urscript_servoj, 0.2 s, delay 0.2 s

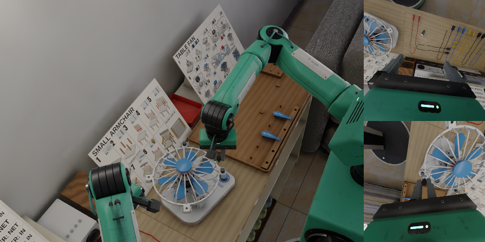R joints 101 24 -87 113 -78 93 -25, 464 -28 288, 0 0 -100, 91 40 0, 13. L joints 106 56 -75 100 105 -115 49, 537 335 428, 0 0 -100, 0 100 0, 110. Torso joints 605. Base. Camera 140 598 1322, 37 -53 -76, -87 -47 -10
servoj([1.7636, 0.4270, -1.5251, 1.9780, -1.3630, 1.6190, -0.4278]) # right
rq_move(224) # right
servoj([1.8486, 0.9790, -1.3149, 1.7516, 1.8312, -2.0126, 0.8521]) # left
rq_move(0) # left
set_torso([0.605])
set_base([0.000, 0.000, 0.0000])

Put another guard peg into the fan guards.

servoj([1.7409, 0.1959, -1.5382, 1.7694, -1.3994, 1.5965, -0.4637]) # right
rq_move(254) # right
servoj([1.8454, 0.9805, -1.3160, 1.7546, 1.8297, -2.0086, 0.8528]) # left
set_torso([0.607])
